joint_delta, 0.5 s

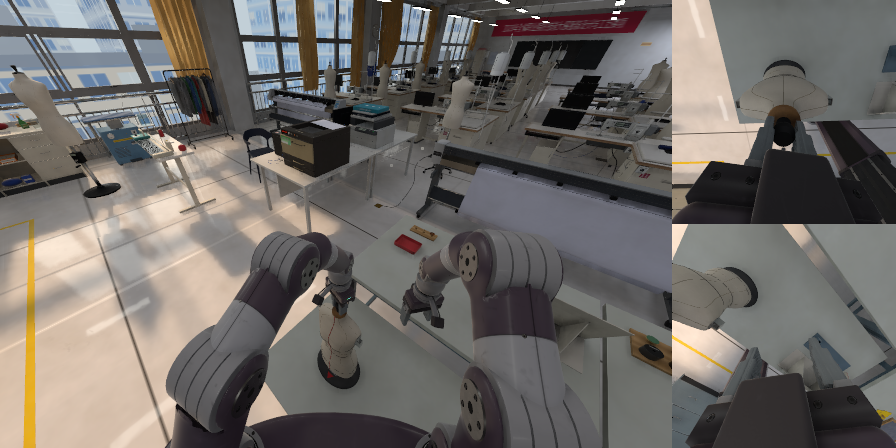R joints 8 13 32 103 0 33 -20, 405 -235 521, 0 0 -100, 22 -98 0, 68. L joints -25 31 26 83 0 39 -29, 455 0 492, 0 -1 -100, -82 -58 0, 28. Torso joints 987. Base. Camera 29 1 1176, 79 2 -61, 3 -100 0

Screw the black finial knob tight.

L501502499497501504313497 B500500500
